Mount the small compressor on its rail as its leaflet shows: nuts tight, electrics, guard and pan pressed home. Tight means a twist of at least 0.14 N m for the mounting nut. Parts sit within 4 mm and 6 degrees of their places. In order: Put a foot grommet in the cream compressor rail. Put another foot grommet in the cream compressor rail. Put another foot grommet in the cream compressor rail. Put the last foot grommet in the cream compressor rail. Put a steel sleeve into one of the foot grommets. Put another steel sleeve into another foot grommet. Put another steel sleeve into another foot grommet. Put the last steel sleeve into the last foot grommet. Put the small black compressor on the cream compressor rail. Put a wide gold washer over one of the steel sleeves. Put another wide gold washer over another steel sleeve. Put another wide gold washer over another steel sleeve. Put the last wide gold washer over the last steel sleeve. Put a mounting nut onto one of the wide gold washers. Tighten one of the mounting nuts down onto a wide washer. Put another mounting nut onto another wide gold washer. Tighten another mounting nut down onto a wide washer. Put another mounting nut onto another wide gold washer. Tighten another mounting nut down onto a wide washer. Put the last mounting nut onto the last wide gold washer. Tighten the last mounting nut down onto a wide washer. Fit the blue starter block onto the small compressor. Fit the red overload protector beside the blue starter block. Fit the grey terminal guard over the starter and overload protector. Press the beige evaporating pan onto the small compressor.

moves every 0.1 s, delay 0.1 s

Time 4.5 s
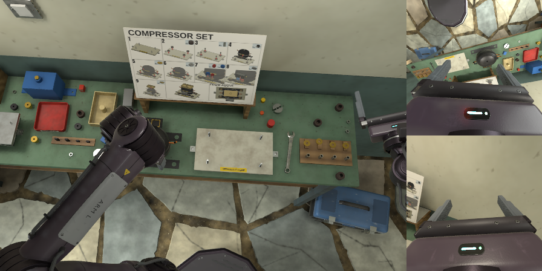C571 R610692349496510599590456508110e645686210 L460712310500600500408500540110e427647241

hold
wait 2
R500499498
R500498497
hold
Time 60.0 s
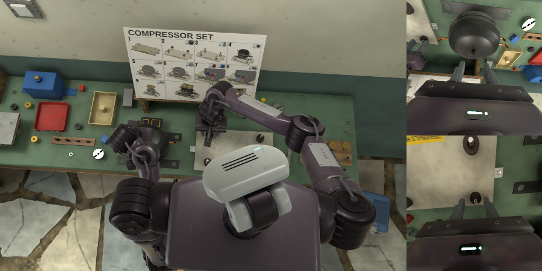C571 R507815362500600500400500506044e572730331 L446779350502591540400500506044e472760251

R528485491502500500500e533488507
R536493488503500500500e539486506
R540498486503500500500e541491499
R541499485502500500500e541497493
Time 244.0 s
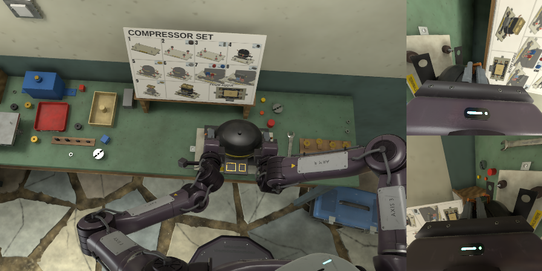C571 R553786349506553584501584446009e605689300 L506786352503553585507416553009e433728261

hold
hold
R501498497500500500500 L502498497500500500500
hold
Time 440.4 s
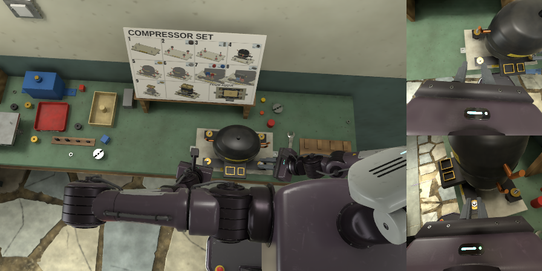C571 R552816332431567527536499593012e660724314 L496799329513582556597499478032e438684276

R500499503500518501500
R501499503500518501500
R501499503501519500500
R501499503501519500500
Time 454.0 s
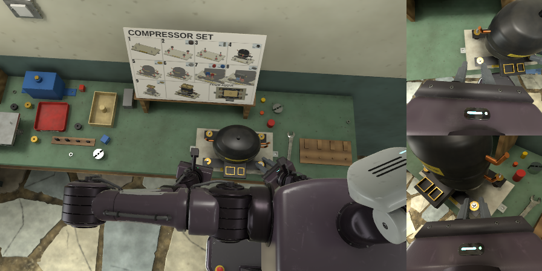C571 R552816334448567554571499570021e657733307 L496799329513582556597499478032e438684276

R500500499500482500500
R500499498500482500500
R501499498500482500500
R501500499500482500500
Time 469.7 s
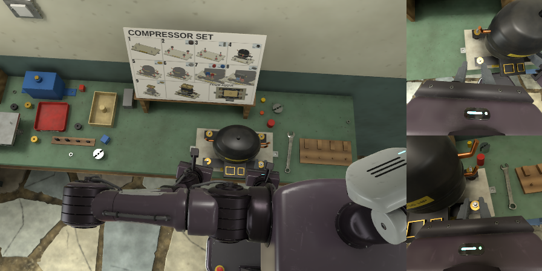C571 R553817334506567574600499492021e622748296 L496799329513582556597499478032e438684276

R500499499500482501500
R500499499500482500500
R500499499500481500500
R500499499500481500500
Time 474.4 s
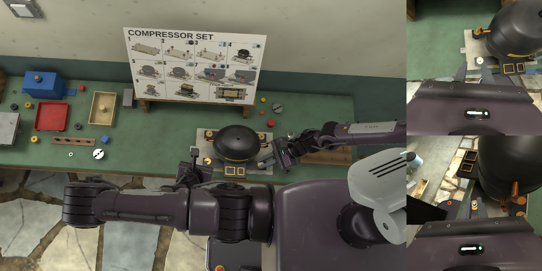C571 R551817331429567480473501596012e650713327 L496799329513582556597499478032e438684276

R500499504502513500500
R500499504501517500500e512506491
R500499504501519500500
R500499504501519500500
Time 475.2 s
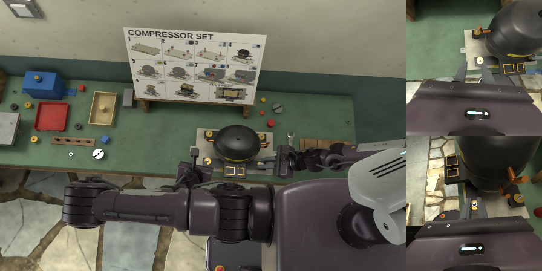C571 R551817332427567513518500598012e659720319 L496799329513582556597499478032e438684276

R500499503500519500500
R500499503500519500500
R501499503501519501500
R501499503501519501500
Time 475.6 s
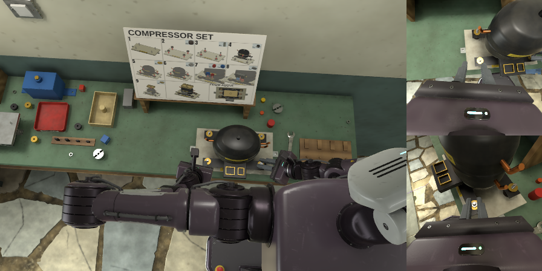C571 R551817333434568534545499589012e660726312 L496799329513582556597499478032e438684276

R501499503500519501500
R501499502500518501500
R500499502500518501500
R500499502501519501500
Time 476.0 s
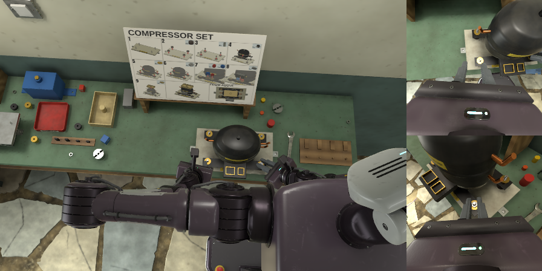C571 R552817333446567551568499573012e657733307 L496799329513582556597499478032e438684276

R500499502501519501500
R500499502500518501500
R500499502500518501500
R500499502500518501500
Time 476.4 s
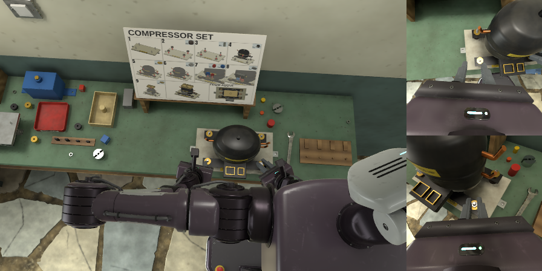C571 R552817334463567564586499551012e650740302 L496799329513582556597499478032e438684276

R500499502500518501500
R500499502501519501500
R500499502501519501500e467508496
R500499501500518501500
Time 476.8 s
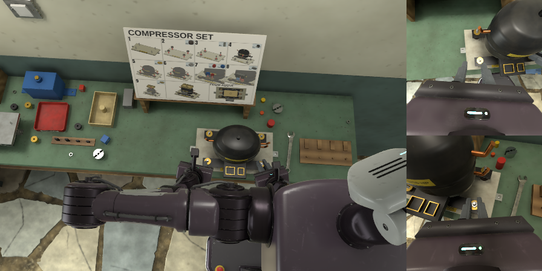C571 R553817334482567572597499525012e638746298 L496799329513582556597499478032e438684276

R500499501500518501500
R500499501501518501500
R499499501501516501500
R499499501501514501500
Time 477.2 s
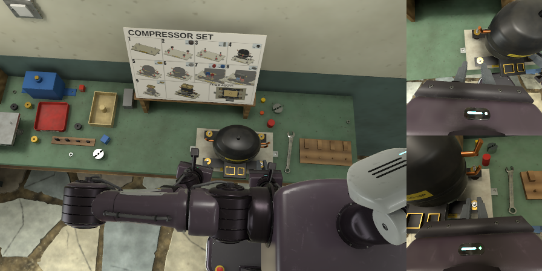C571 R553817334506567574600499493012e619748294 L496799329513582556597499478032e438684276

R499499501501509501500
hold
R498499501500501501500
hold
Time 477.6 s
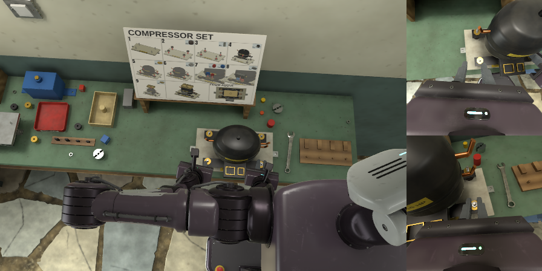C571 R553817334515567573598499482012e614748293 L496799329513582556597499478032e438685276

hold
R498499501501499501509
hold
hold
hold
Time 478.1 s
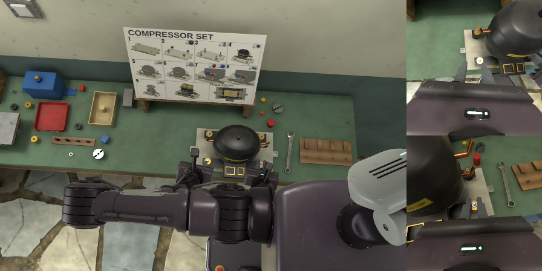C571 R553817334514567573598499482021e614748293 L496799329513582556597499478032e438684276

R501499498500497501500
R501499498500492501500
R501499498500487500500
R501499499500484500500
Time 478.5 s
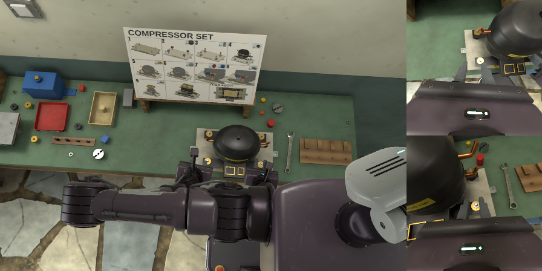C571 R552817334508567574599500490021e621748295 L496799329513582556597499478032e438684276

R500499500501482500500
R500499499500482500500
R500499499500482500500
R499500499500482501500
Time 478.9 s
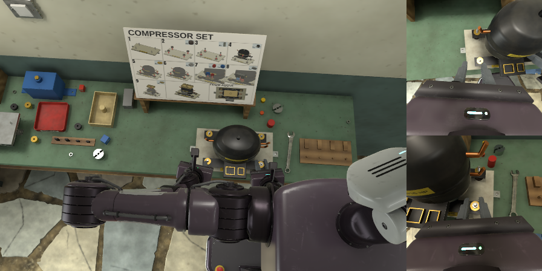C571 R552817334488567573599499517021e635746298 L496799329513582556597499478032e438684276

R499500499500481501500
R500499499500481500500
R501499499500482500500
R500500498500482500500
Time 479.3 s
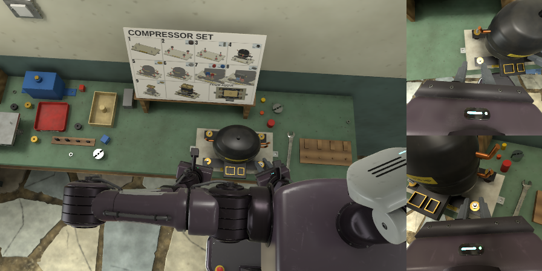C571 R552817334468567567590499544021e647741301 L496799329513582556597499478032e438684276

R500500499500482500500
R500499499500482500500
R500499498500481501500
R500500498499481501500
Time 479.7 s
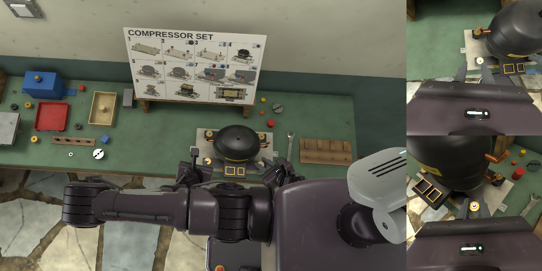C571 R551817334451567556574499567021e656734306 L496799329513582556597499478032e438684276

R500500499499482500500
R501499499500482500500
R501499498500482500500
R500499499500482500500
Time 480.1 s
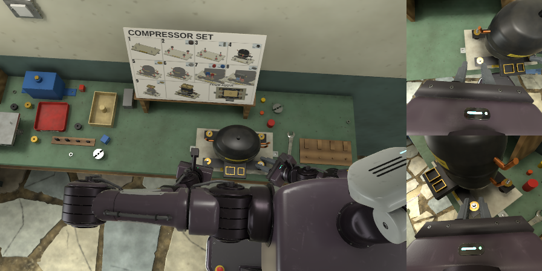C571 R551817334437567539552499585021e660728311 L496799329513582556597499478032e438684276

R500500499500481500500
R501500498500481500500
R500499498500482500500
R500499498500482500500
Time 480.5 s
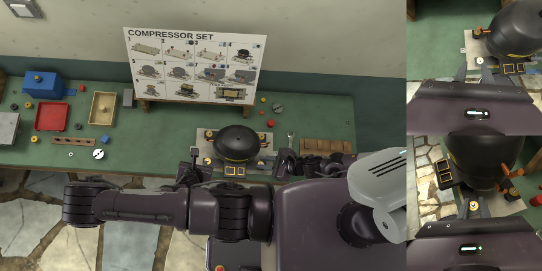C571 R551817333428567520526499597021e660722317 L496799329513582556597499478032e438684276

R500499498500482500500
R501500498500482500500
R501499499500482500500
R501499499500482500500
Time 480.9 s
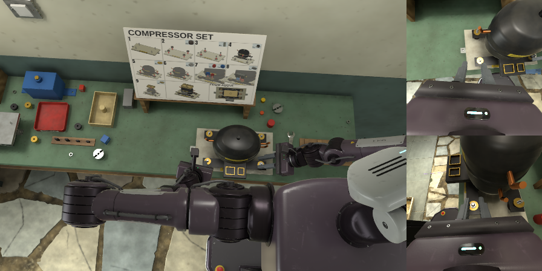C571 R551817333426567499498499600021e655717323 L496799329513582556597499478032e438684276

R501499499500483500500
R501499499500486499500
R501500500500491500500
hold
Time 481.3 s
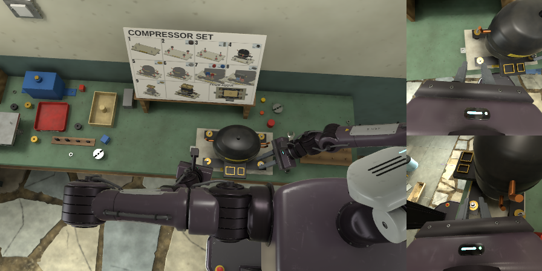C571 R551817332428567481475500597021e650714327 L496799329513582556597499478032e438684276

R501499500501500500500
R501499500
hold
R501500500500500500497
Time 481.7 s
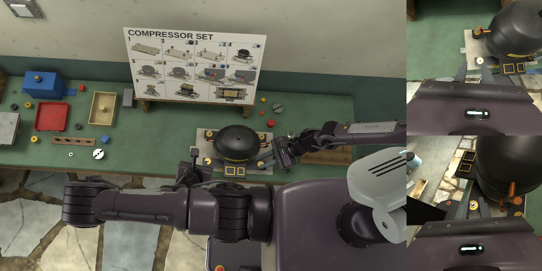C571 R551817332428567480473499596021e650714327 L496799329513582556597499478032e438684276

hold
hold
hold
hold
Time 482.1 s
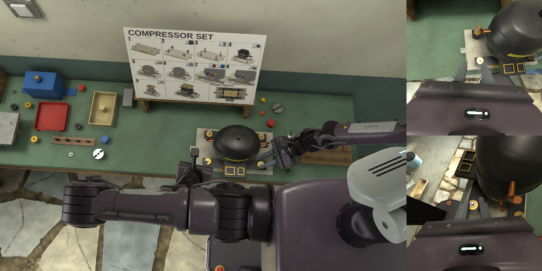C571 R551817332429567480473500596019e649714327 L496799329513582556597499478032e438684276

R500499501501500500497
hold
R500499502501501500497
hold
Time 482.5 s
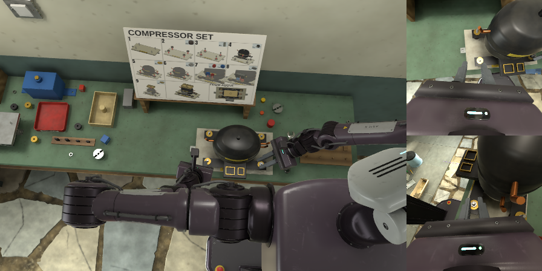C571 R551817332429567480472500596014e649714327 L496799329513582556597499478032e438684276

R499498503501501501497
hold
R499498504501501501497
hold
R499498504501501500497
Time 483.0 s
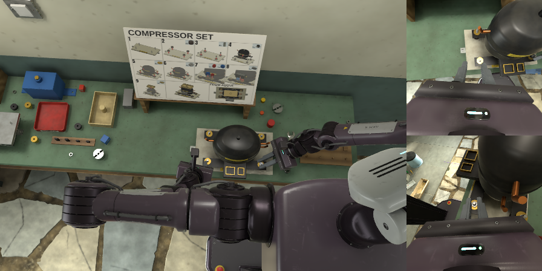C571 R551817331429567480473500596012e650714327 L496799329513582556597499478032e438684276

R499499504501503500500
R499499504501508501500e506501497
R499499504501513501500
R499499504501517501500
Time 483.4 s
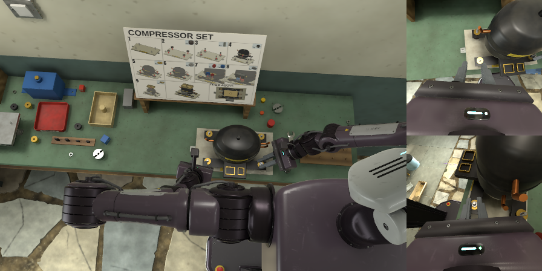C571 R551817332427567487483500598012e652714326 L496799329513582556597499478032e438684276

R499499504501519501500
R499499504501520500500
R500499504501519500500
R500499504501519501500
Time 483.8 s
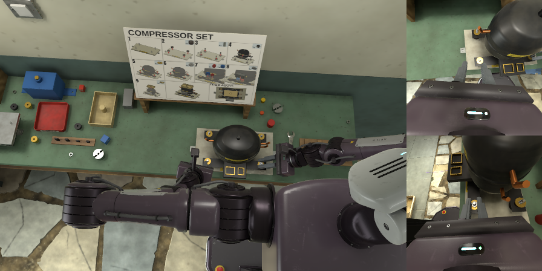C571 R551817332427568508511500599012e658719320 L496799329513582556597499478032e438684276

R500499504501519501500
R500499504501519501500
R500499504501520501500
R500499503500519500500
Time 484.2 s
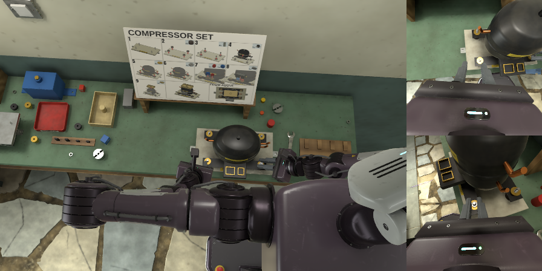C571 R551817333432567529538499592012e660725313 L496799329513582556597499478032e438684276

R500499503500519500500
R500499503501519501500
R500499503501519501500
R500499503501519501500
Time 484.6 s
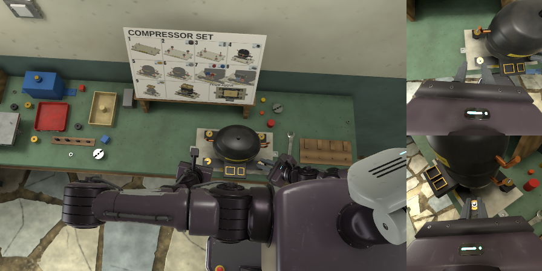C571 R552817333443567547563499578012e658732308 L496799329513582556597499478032e438684276

R500499502501519501500
R500499502500519501500
R500499502500519501500
R500499502501519501500
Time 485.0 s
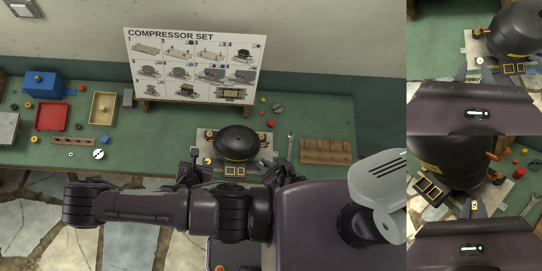C571 R552817333456567559580499560012e654737304 L496799329513582556597499478032e438684276

R500499502501519501500
R500499502500518501500
R500499502500518501500
R500499501501519501500
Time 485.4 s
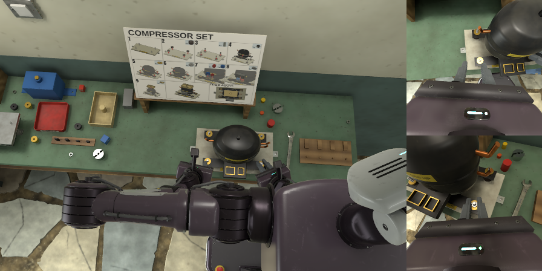C571 R552817334477567570595499532012e641745298 L496799329513582556597499478032e438684276

R500499501501519501500
R500499501500518501500
R500499501500518501500
R500499501501519501500e464502495
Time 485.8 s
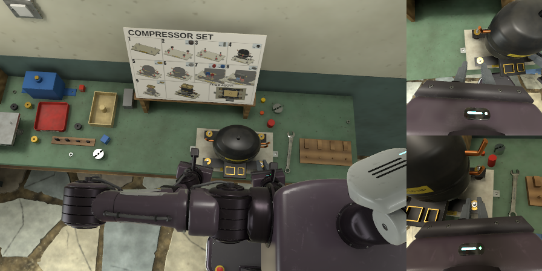C571 R553817334498567574600499504012e627748295 L496799329513582556597499478032e438684276

R500498501501517501500
R499498501500514501500
R499498500501510501500
R499498500501505501500
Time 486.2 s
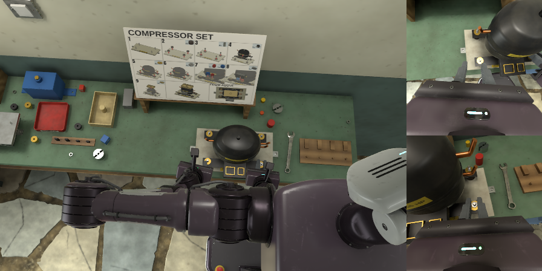C571 R553817334514567573598499483013e616748293 L496799329513582556597499478032e438684276

hold
R498498500
hold
R498498500501499501514
R498498500501499501508
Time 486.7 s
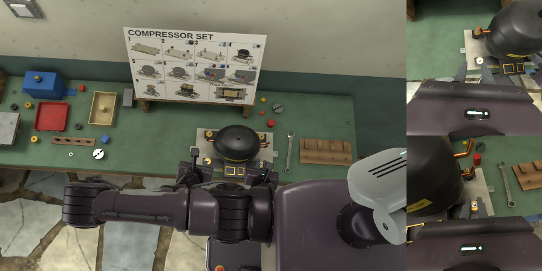C571 R553817334514567573598499481013e615748292 L496799329513582556597499478032e438684276

hold
R499499500500500500500
R501500499500498500497
R501499498500493500500
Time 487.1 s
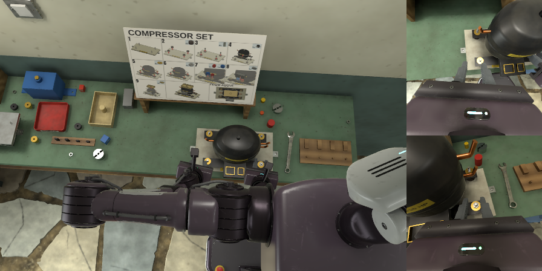C571 R553817334513567573598500482024e616748293 L495799329513582556597499478032e438684276

R500499499500488500500
R500499499500485500500
R500499499500483500497
R500499499500483500500
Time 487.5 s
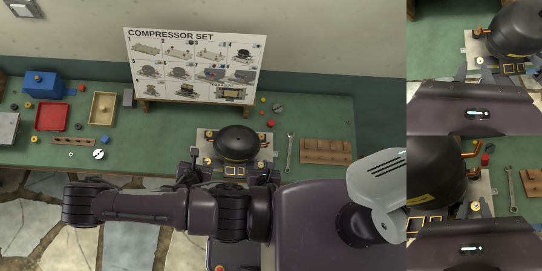C571 R552817334499567574600499502024e627748296 L496799329513582556597499478032e438685276

R500500499500483501500
R500500499500483501507
R500500498500483500500
R500499499500482500500
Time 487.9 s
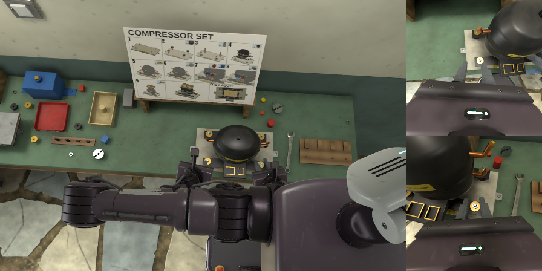C571 R552817334480567572596499528021e640745299 L496799329513582556597499478032e438684276

R500499499500482501500
R500500499500483500500
R500500498500483500500
R500499498500483501500
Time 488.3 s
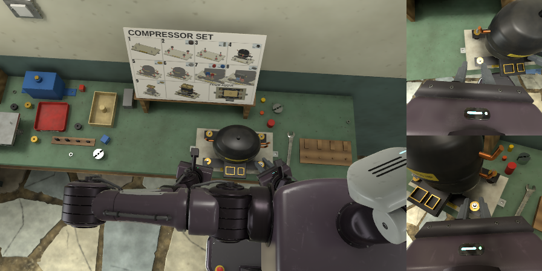C571 R552817334462567564585499552021e651739302 L496799329513582556597499478032e438684276

R500499499500483500500
R500500499500483500500
R501500498500482500500
R500499498500482500500
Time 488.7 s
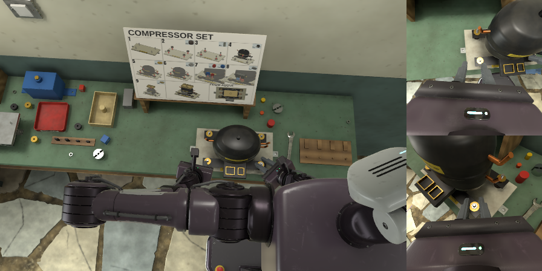C571 R551817334446567552569499573021e657733307 L496799329513582556597499478032e438684276

R500500498500484500500
R501500498499487500500
R501499499499491500500
R501499499
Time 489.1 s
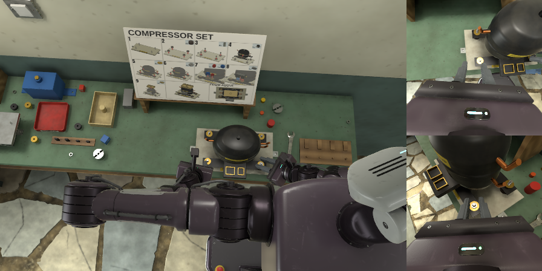C571 R551817334436567538551499586021e660728310 L496799329513582556597499478032e438684276

hold
hold
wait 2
R501500499
R502500498501500500493
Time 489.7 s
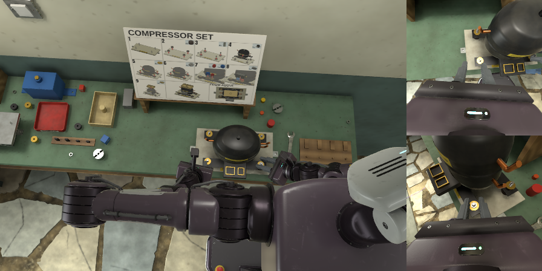C571 R551817333436567537549500587021e660728310 L496799329513582556597499478032e438684276

hold
R501499498
R501499499500500500504
R501500499500500500495
